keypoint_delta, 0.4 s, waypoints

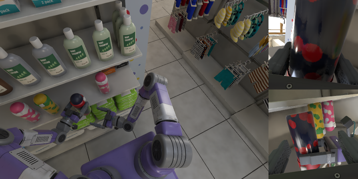R -244 839 294, -96 9 26, -26 0 -97, 94. L -328 771 361, 35 9 93, -94 0 35, 78. Camera 915, 0 86 50, 100 0 0

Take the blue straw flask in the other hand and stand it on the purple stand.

R500500500 L496501468528500496504499491
